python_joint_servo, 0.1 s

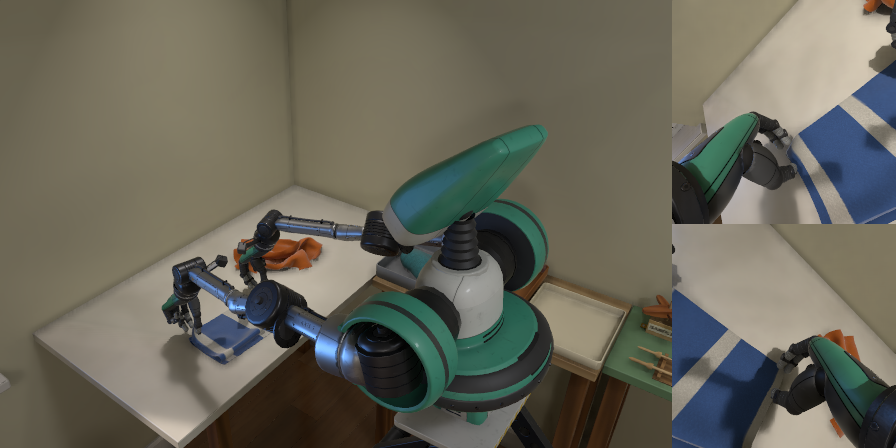R joints 77 -2 -45 16 37 -61 13, 691 -121 48, -25 -1 -97, 97 2 -25, 31, tips 15 24 124, 23 70 125, 6 70 125, -10 40 63, -21 39 59. L joints 79 -3 -49 11 43 -59 8, 693 119 50, -24 1 -97, -97 7 24, 30, tips 15 -25 124, 24 -69 125, 6 -70 125, -10 -41 63, -21 -40 57. Torso joints 276. Base. Camera -325 833 1072, 52 -68 -51, -79 -61 0
right.servo_j([1.339, -0.030, -0.792, 0.283, 0.647, -1.071, 0.233])
right.gripper.move(0.031)
right.move_thumb(0.015, 0.024, 0.124)
right.move_index(0.023, 0.070, 0.125)
right.move_middle(0.006, 0.070, 0.125)
right.move_ring(-0.010, 0.040, 0.063)
right.move_little(-0.021, 0.039, 0.059)
left.servo_j([1.383, -0.058, -0.852, 0.186, 0.754, -1.021, 0.145])
left.gripper.move(0.030)
left.move_thumb(0.015, -0.025, 0.124)
left.move_index(0.024, -0.069, 0.125)
left.move_middle(0.006, -0.070, 0.125)
left.move_ring(-0.010, -0.041, 0.063)
left.move_little(-0.021, -0.040, 0.057)
torso.move(0.276)
base.move(0.000, 0.000, 0.000)

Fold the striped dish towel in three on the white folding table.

right.servo_j([1.340, -0.030, -0.792, 0.283, 0.647, -1.070, 0.233])
right.move_index(0.024, 0.070, 0.125)
right.move_ring(-0.010, 0.040, 0.065)
left.gripper.move(0.031)
left.move_thumb(0.015, -0.024, 0.124)
left.move_ring(-0.010, -0.041, 0.065)
left.move_little(-0.021, -0.040, 0.059)
